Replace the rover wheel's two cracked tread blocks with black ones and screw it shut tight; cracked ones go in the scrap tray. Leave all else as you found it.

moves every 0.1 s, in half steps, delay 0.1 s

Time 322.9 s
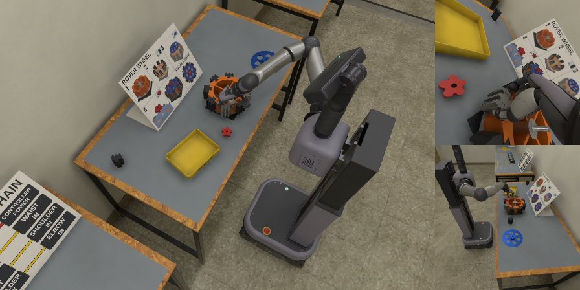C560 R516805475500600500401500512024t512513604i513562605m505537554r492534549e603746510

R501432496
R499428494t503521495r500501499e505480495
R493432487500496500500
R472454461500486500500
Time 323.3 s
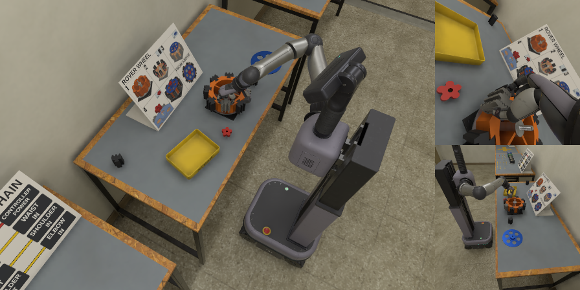C560 R516794475500600500401500512024t512513604i513562606m505537553r492535547e605743509

R449478432502476500500
R430500408500468500500
R422512398500464500500e398494463
R421520394500462500500e396506459
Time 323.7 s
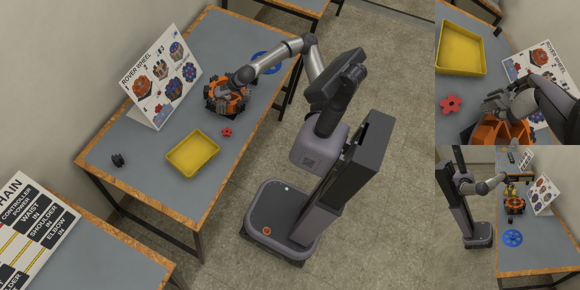C560 R509789466500600500400500500024t513513604i513562606m505537553r492536547e596739506

R421522394500462500500e396514453
R421522394500462502500e398516444
R421522394500462502500e403522439
R421522394499462502500e405528432
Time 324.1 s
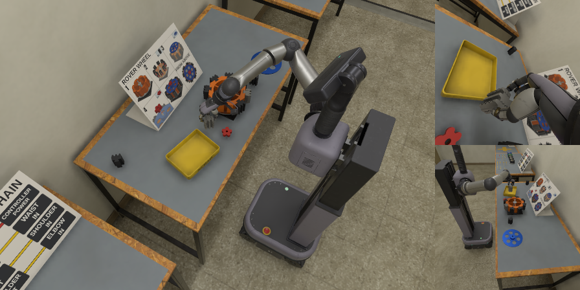C560 R495792448501600500403501478024t513513604i513562606m505537553r492536547e577740497

R421522394498462500500e410534425
R423524395499464502500e415542420
R427526402500466502500e422548416
R442526423500472502500
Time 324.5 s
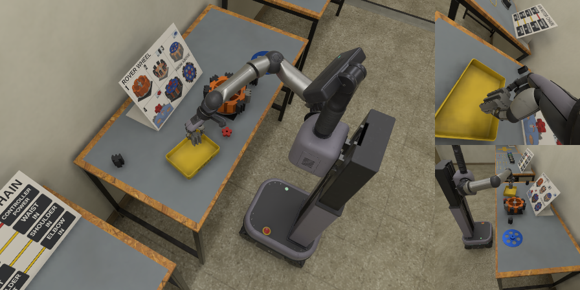C560 R481796429501600500410501456024t513513604i513562606m505537553r492536547e561745484

R460524446500478502500
R478516470
hold
R499502496
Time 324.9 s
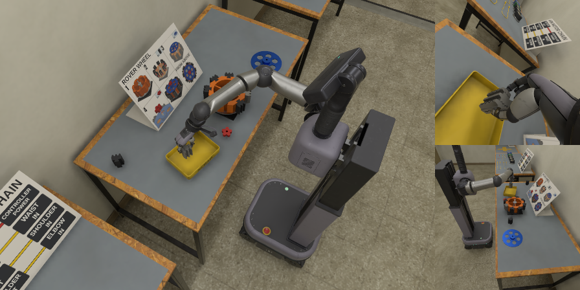C560 R473801418500600500417501444024t513513604i513562606m505537553r492536547e553752474

R500500500500500500500
hold
hold
hold
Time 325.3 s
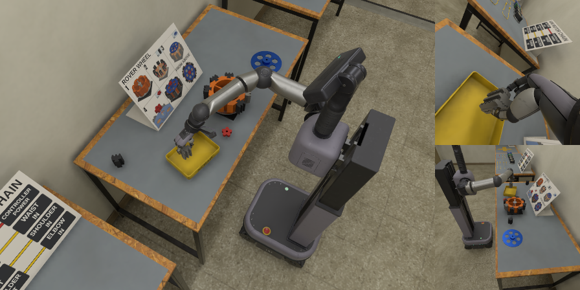C560 R472801418500600500418500443024t513513604i513562606m505537553r492536547e552752473

R503516497
R503536497
R504556499
R502560500
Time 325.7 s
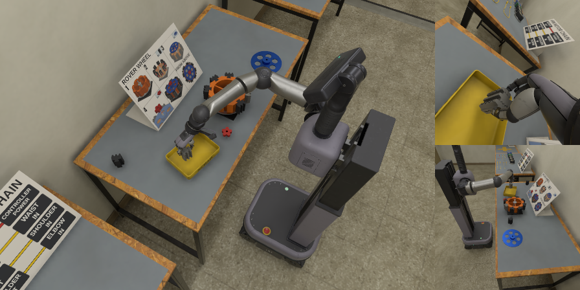C560 R473805418500600500418500443024t513513604i513562606m505537553r492536547e552753473

R502552500500498500500e496532501
R501536498
R501518498
hold
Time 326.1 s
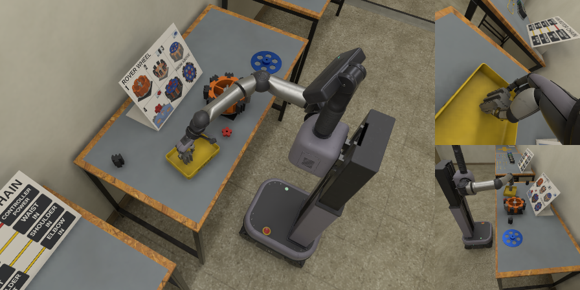C560 R473814418500600500418500443024t513513604i513562606m505537553r492536547e552758474

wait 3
Rt501511499i501488498
R500498500t500501500i500499500
Rt500499500i500501500
Rt500498500i500503500
Rt500497500i500503500
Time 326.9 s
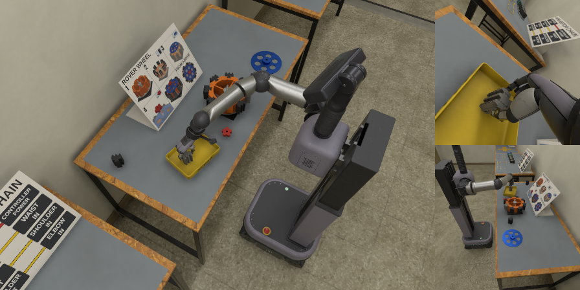C560 R473814418500600500418500443027t513511604i513564606m505537553r492536547e552758474

R501498498t500493500i500509500m500500502r500499502
Rt500491500i500512500m500500505r500499504
Rt499494500m500499506r500499504
Rm500499506r500499505
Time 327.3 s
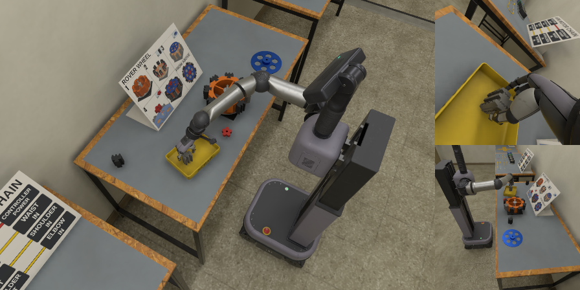C560 R473814418500600500418500443040t513503605i513574606m505537556r492535549e552758473

R502496500t499496500i499505500m500500504r500499505
R502478500t500495500i499506500m500500503
R505460503
R524448523500492500500r500500501
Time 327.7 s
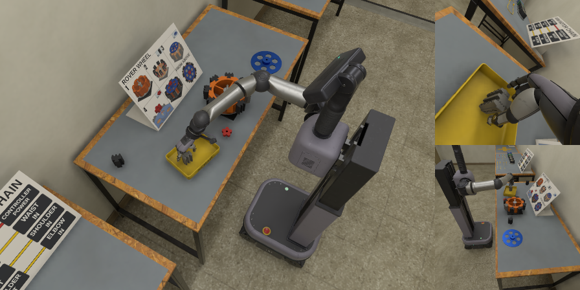C560 R473812418500600500418500443049t513498604i512582606m505536562r492534555e552758474

R547450550500484500500t500499500
R570456576500476500500e558490587
R584464591500472500500e573502598
R592470599500470500500e586510599
